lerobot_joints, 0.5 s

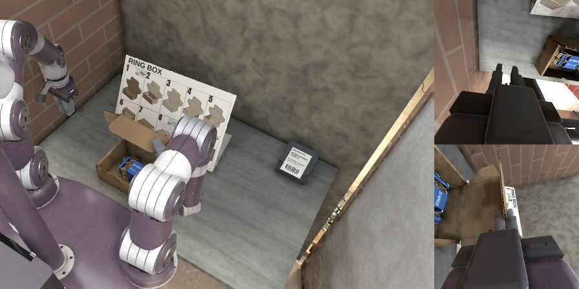R joints -5 18 62 110 -52 -96 -98, 379 16 1087, 55 84 -2, 2 1 100, 6. L joints 30 8 29 106 0 37 -30, 352 356 1064, -1 0 -100, 0 -100 0, 21. Torso joints 799. Base. Camera -202 -430 2056, 56 24 -79, 49 -87 9
{"right_j1.pos": -5.2, "right_j2.pos": 18.4, "right_j3.pos": 62.4, "right_j4.pos": 109.9, "right_j5.pos": -51.8, "right_j6.pos": -95.6, "right_j7.pos": -97.5, "right_grip.pos": 7, "left_j1.pos": 29.7, "left_j2.pos": 8.2, "left_j3.pos": 29.4, "left_j4.pos": 105.6, "left_j5.pos": -0.3, "left_j6.pos": 37.0, "left_j7.pos": -29.5, "left_grip.pos": 22, "t1.pos": 798.6, "forward.pos": 0.0, "left.pos": 0.0, "turn_left.pos": 0.0}

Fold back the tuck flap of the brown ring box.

{"right_j1.pos": -5.1, "right_j2.pos": 24.4, "right_j3.pos": 67.7, "right_j4.pos": 100.2, "right_j5.pos": -54.0, "right_j6.pos": -103.6, "right_j7.pos": -109.8, "right_grip.pos": 5, "left_j1.pos": 29.7, "left_j2.pos": 8.2, "left_j3.pos": 29.4, "left_j4.pos": 105.6, "left_j5.pos": -0.3, "left_j6.pos": 37.1, "left_j7.pos": -29.5, "left_grip.pos": 22, "t1.pos": 798.5, "forward.pos": 0.0, "left.pos": 0.0, "turn_left.pos": 0.0}
